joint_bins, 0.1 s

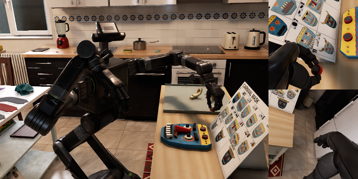R joints 89 67 -28 118 -96 115 -139, 380 -349 291, 0 0 -100, 100 0 0, 96, tips 15 -12 123, 21 106 124, 4 106 125, -13 107 122, -28 104 102. L joints 106 54 -98 92 89 -53 12, 577 236 98, 0 0 -100, -88 47 0, 21, tips 15 -28 124, 24 -65 126, 6 -64 126, -10 -42 56, -22 -41 51. Torso joints 220. Base. Camera 915 -985 651, -54 77 -34, 82 57 -3

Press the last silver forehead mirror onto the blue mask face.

128 128 128 128 128 128 128 255 128 128 128 128 128 128 128 128 128 128 128 128 128 128 128 127 116 127 130 112 123 159 18 128 128 128 128 128 128 128 128 128 128 128 128 128 128 128 128 128 128 128
